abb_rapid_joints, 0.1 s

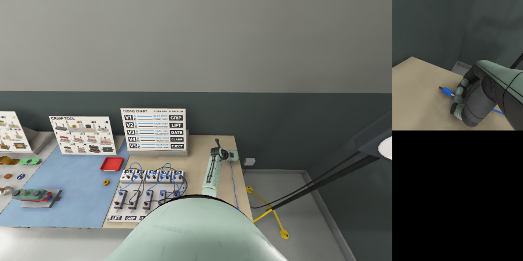R joints 16 14 73 -35 -61 92, 642 -251 -3, 37 0 -93, 0 -100 0, 0, tips 23 46 128, 26 61 130, 8 53 82, -13 49 73. Torso joints 705. Base. Head 0 49. Camera 108 0 903, 66 0 -75, 0 -100 0
MoveAbsJ [15.6,14.4,73.2,-34.7,-61.3,91.6], vmax, fine, tool0;
g_MoveTo 0.0;
Set_thumb [22.8,45.9,128.0];
Set_index [25.6,60.6,129.9];
Set_middle [8.3,52.8,81.8];
Set_ring [-13.3,48.6,73.0];
Set_torso [705.0];
Set_base [0.0,0.0,0.0];
Set_head [0.1,48.8];

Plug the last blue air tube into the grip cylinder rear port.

MoveAbsJ [15.5,14.3,73.7,-34.6,-61.6,91.3], vmax, fine, tool0;
g_MoveTo 0.1;
Set_thumb [25.8,67.4,115.5];
Set_index [30.1,40.9,114.6];
Set_middle [8.3,52.8,79.0];
Set_ring [-13.3,49.6,70.8];
Set_base [0.1,0.0,0.0];
